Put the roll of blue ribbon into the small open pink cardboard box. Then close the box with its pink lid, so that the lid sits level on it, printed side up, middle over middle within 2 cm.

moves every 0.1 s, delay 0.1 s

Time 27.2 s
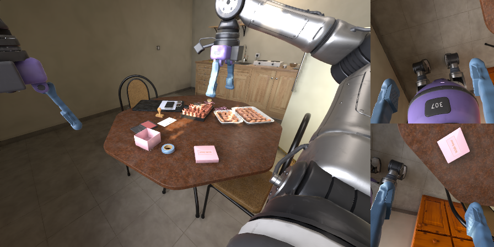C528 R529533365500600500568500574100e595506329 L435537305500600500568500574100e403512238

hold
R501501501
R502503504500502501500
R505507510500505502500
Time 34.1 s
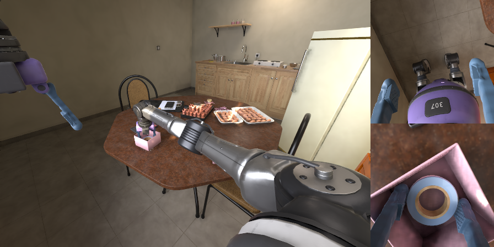C528 R448619419493597524598502521071e509565349 L435537305500600500568500574100e403512238

hold
R500500500501500501497
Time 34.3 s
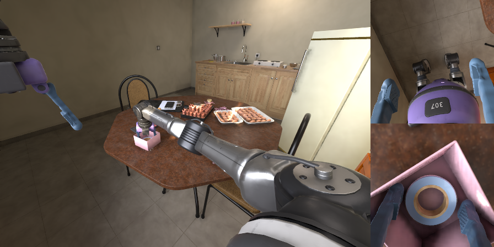C528 R448618419493597524598502521074e509565349 L435537305500600500568500574100e403512238

hold
R501500500500500500500
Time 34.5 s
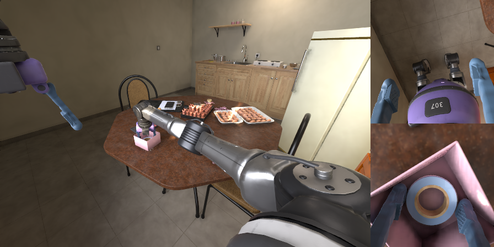C528 R448618419492597525598503521072e510566349 L435537305500600500568500574100e403512238

hold
R500500500
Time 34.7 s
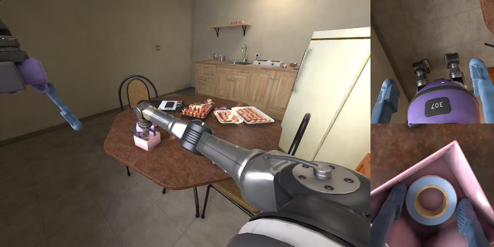C528 R448618419492597525598503521072e510566349 L435537305500600500568500574100e403512238

hold
R500500500500500500505
R500498500
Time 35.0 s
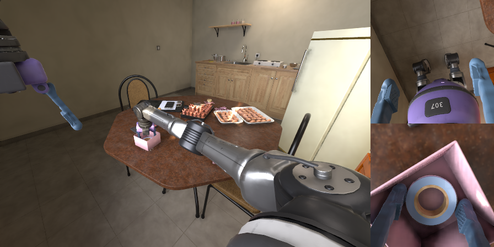C528 R448618419492597525598503521072e510566349 L435537305500600500568500574100e403512238

R500487500
R500474500
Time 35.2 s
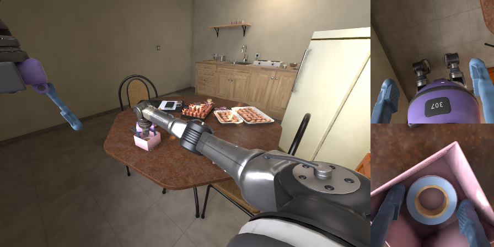C528 R448616419492597524598502521077e510565350 L435537305500600500568500574100e403512238

R500463500500498500500e505483507
R503459500500497500500
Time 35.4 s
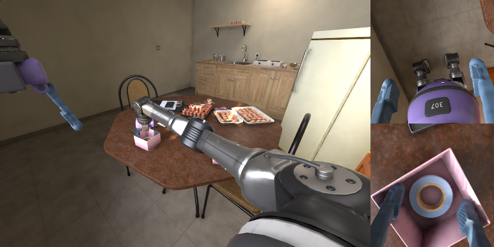C528 R448608419492597525597502522077e511562351 L435537305500600500568500574100e403512238

R520470497500495500500
R538485492500493500505
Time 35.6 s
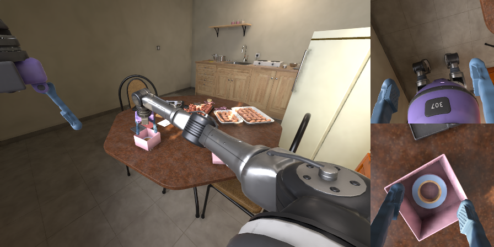C528 R451601418491596525597502526077e517561354 L435537305500600500568500574100e404512238

R549496490499493499500
R551500488499493499503
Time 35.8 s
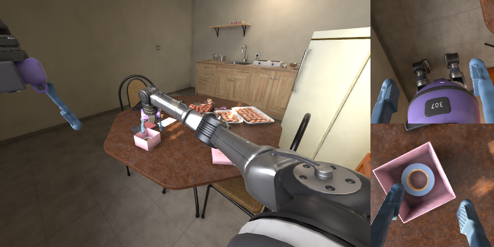C528 R462599416490596524595502531077e529564356 L435537305500600500568500574100e403512237

R551503488500493500500
R552505489499493500505
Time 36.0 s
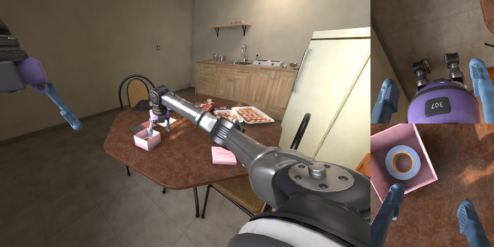C528 R473600414489596525593502536077e543567356 L435537305500600500568500574100e404512238

R551507489499493499500
R551508489499493499507
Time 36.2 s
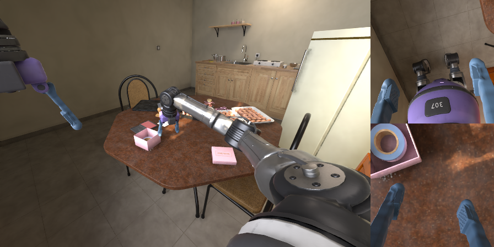C528 R484601411488596524591501541080e555568355 L435537305500600500568500574100e403512238

R551509489499493499500e556489489
R551509490499493500500
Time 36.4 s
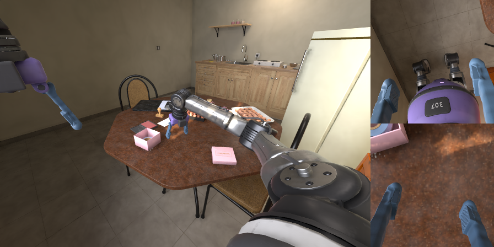C528 R495603409487596523589501545084e568565353 L435537305500600500568500574100e403512238

R550509490500493500500
R550509490500493500504
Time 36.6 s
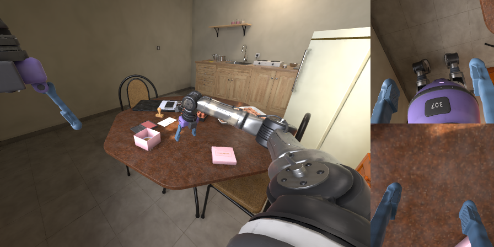C528 R506605407486596523587501550084e579561349 L435537305500600500568500574100e403512238

R551508489499493499500
R550507489499493499500
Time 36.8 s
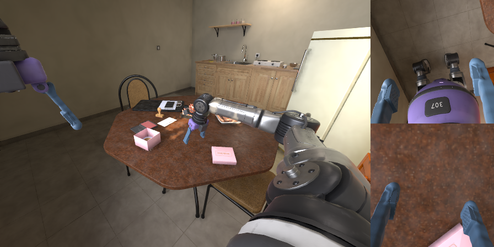C528 R517606404485596522584500555088e590552344 L435537305500600500568500574100e403512238

R547507489500493500500
R543507491500494500500
